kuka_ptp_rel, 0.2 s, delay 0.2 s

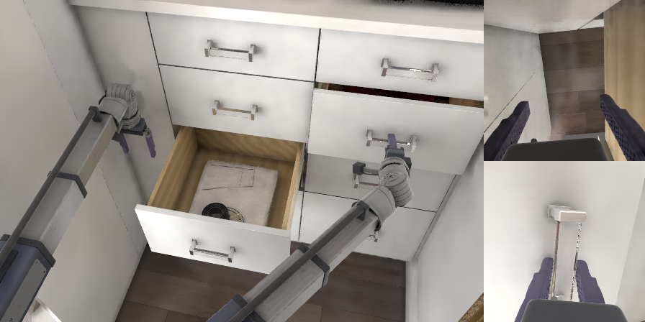R joints 35 143 143 55 -41 28, 832 -564 813, 93 0 -38, -38 0 -93, 25. L joints 0 156 187 0 -90 0, 794 170 665, 0 0 -100, 0 -100 0, 80. Torso joints 415. Camera -40 -404 1735, 62 18 -77, 23 -97 -4

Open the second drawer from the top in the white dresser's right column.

R: PTP_REL {A1 2.56, A2 -17.5, A3 -17.5, A4 1.43, A5 -2.16, A6 -2.00}
R: GRIP(0.0)
